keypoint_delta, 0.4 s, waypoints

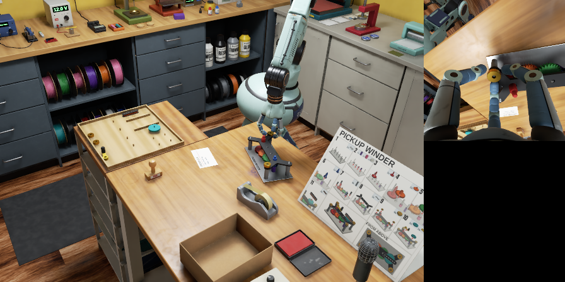R 251 942 1455, 0 100 2, -44 1 -90, 32, tips 0 -25 147, 21 12 146, -21 12 146. Base. Camera 1824, 0 56 83, 100 -1 0

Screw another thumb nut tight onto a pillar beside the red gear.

R500500500492500484507500516t500507497i493496497m507496497 B500500500
